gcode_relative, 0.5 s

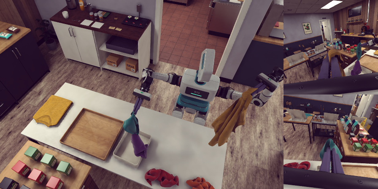R 668 -387 553, 88 -8 -47, -9 -100 0, 5. L 417 304 782, 80 -58 -14, -58 -81 0, 4. Base. Camera 1392 -44 1721, -59 -23 -77, -36 93 -1

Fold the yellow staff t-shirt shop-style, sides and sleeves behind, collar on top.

T1 G91 G1 X2.2 Y-1.5 Z-83.0 A0.2 B6.8 C-0.2 S6.4
T2 G91 G1 X0.0 Y0.0 Z0.0 A0.0 B0.0 C0.0 S0.0
